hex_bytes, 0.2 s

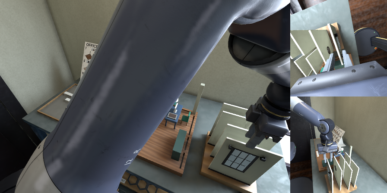R 317 388 264, 0 100 0, -42 0 -91, 27. Base. Camera 660, 1 65 76, 100 -1 0

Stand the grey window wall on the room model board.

7EE7FA92580A817801C79800800800
